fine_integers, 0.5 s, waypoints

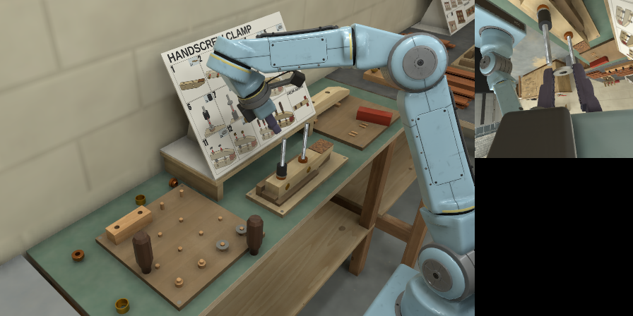R 477 59 191, -25 -44 -86, 86 -50 1, 25. Base. Camera 15 722 665, 53 -62 -57, -76 -65 0
47713,5905,19078,24268,13934,-6510,2475,0,0,0

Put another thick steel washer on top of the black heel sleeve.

45034,5273,17636,24254,13912,-6561,31,-3,13,0
